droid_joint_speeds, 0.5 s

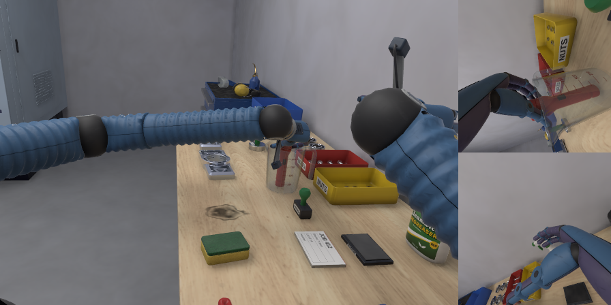R joints 69 61 -42 128 24 -76 153, 743 -309 352, 85 51 -8, 50 -85 -15, 116, tips 15 -27 139, 23 111 142, 6 111 142, -11 111 137. L joints 87 18 -77 83 17 -76 9, 971 17 146, 58 60 -54, -76 64 -11, 46, tips 13 -8 145, 23 -69 143, 5 -69 144, -11 -67 139. Torso joints 305. Camera 67 -405 464, 77 54 -34, 59 -81 6

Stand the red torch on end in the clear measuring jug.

[0.00, 0.00, 0.00, 0.00, 0.00, 0.00, 0.00, 0.00, 0.000, 0.000, 0.000, 0.000, 0.000, 0.000, 0.000, 0.000, 0.000, 0.000, 0.000, 0.000, 0.00, 0.00, 0.00, 0.00, 0.00, 0.00, 0.00, 0.45, 0.002, 0.020, -0.005, 0.000, -0.024, -0.001, 0.002, -0.026, -0.002, 0.001, -0.022, -0.001, 0.000]
